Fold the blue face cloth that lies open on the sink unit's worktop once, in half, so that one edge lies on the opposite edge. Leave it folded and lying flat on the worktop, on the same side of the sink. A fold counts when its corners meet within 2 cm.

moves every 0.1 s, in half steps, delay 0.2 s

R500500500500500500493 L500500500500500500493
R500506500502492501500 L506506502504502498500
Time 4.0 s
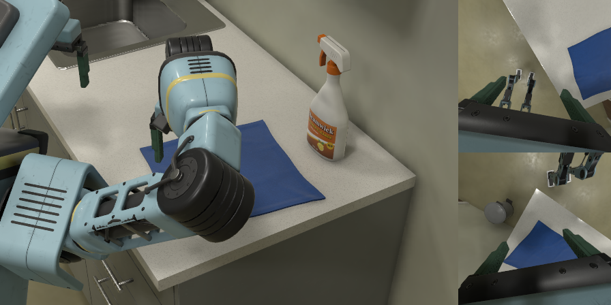C538 R488703500500600500404500527110e496653423 L420696556500600500597500474110e344657558

R502514501504480501481 L515516504508506496488
R503522502508472503500 L525526504512510494500
R503528505509468505488 L532532505515510491488
R503530505508466503500 L535536507515510491500
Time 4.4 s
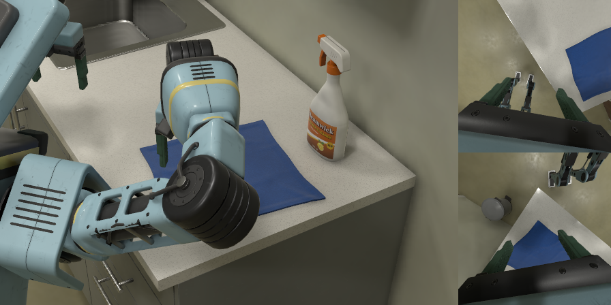C538 R488705500499600502401498517091e498655423 L422698557502600504596499471091e344657558

R503530505508464503488 L535536507515512491488
R503532505508464503500 L535538507516512492500
R502532504508466503488 L535538507516510492488
R502532504508466503500 L533538506515510491500
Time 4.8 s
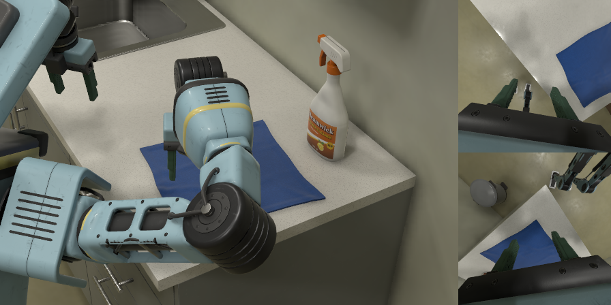C538 R489712501494600507401495490067e504666422 L429706558509599514593497463067e347660558

R502532504509466505489 L532538508515512491488
R502532504509464505500 L534538509515512491500
R505530504508464503488 L533538506517510491488
R503532505508466503500 L533538506517510491500
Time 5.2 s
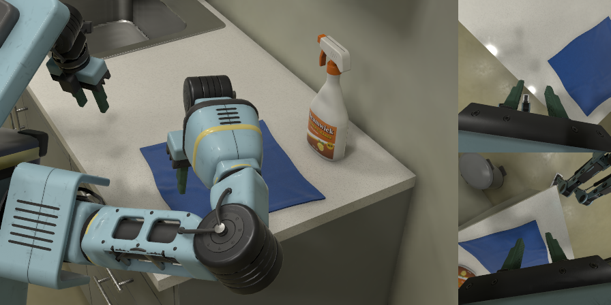C538 R489719502488599511407493464044e507674420 L437715560517595524589496454043e350663558

R502532504508466503500 L533540506515512491500e515510497
R500522503506474502500 L525530504511508493500e512514501
R502510501 Le503522510
Le502530514
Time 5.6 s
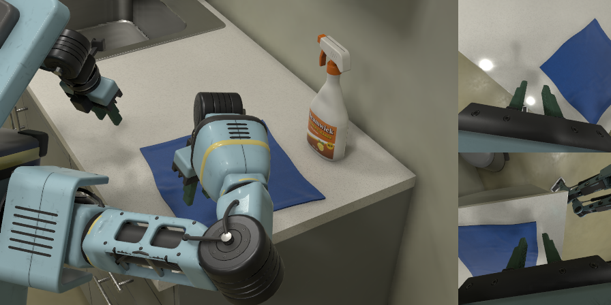C538 R490726503482597513420493440032e508678419 L444724561525591534585496447031e354666558

R500504500502496501492 L502506504503502500493e506532512
R502514501506482502500 L516522505508506496500
R503526502508470503500 L528536504513510493500
R502532504508466503500 L529542505515512491500
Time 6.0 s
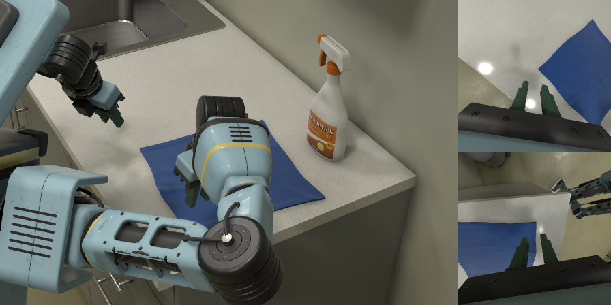C538 R490728503480597514424494436024e508679419 L445725562527589536584496445024e355671560

R502534504508464503500 L529542505515512491500
R502532504508464503500 L528544507516510492500
R502530504509466505500 L526542505516510492500e513532503
R503524502508470503500 L520534503513510493500e507538508
